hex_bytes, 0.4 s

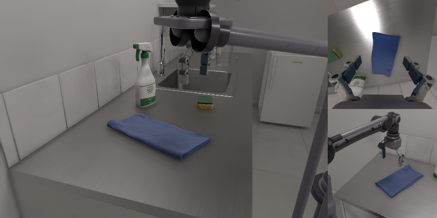R 89 192 685, 0 100 0, -57 0 -82, 106. Camera 405, 0 38 92, 100 -1 0

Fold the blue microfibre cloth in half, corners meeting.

7F97EC79D800800800000
